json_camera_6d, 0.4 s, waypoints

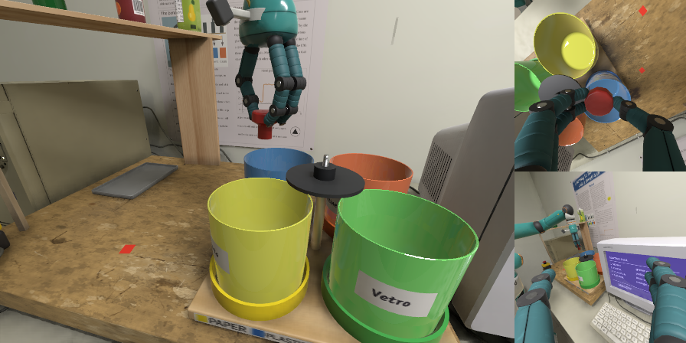R 416 4 -63, -45 -28 85, 89 -5 46, 126, tips 0 -75 146, 12 74 147, -12 74 147. L 11 -88 339, -1 92 39, -62 -31 72, 32, tips 0 25 145, 12 -24 146, -12 -25 146. Base. Head 30 23. Camera 283, 0 -92 -39
{"right": {"position": [0.416, 0.004, -0.063], "rotation": [0.089, -0.959, -0.270, 0.889, -0.047, 0.456], "gripper": 0.126, "thumb": [0.000, -0.075, 0.146], "index": [0.012, 0.074, 0.147], "middle": [-0.012, 0.074, 0.147]}, "left": {"position": [0.011, -0.088, 0.339], "rotation": [-0.781, 0.238, -0.578, -0.625, -0.310, 0.717], "gripper": 0.032, "thumb": [0.000, 0.025, 0.145], "index": [0.012, -0.024, 0.146], "middle": [-0.012, -0.025, 0.146]}, "base": [0.000, 0.000, 0.000], "head": [0.527, 0.401]}

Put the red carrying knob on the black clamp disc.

{"right": {"position": [0.416, 0.004, -0.063], "rotation": [0.088, -0.959, -0.270, 0.889, -0.047, 0.456], "gripper": 0.126, "thumb": [0.000, -0.075, 0.146], "index": [0.012, 0.074, 0.147], "middle": [-0.012, 0.074, 0.147]}, "left": {"position": [0.084, -0.081, 0.297], "rotation": [-0.586, 0.315, -0.746, -0.810, -0.230, 0.539], "gripper": 0.018, "thumb": [0.000, 0.005, 0.137], "index": [0.012, -0.009, 0.141], "middle": [-0.012, -0.008, 0.141]}, "base": [0.000, 0.000, 0.000], "head": [0.528, 0.400]}
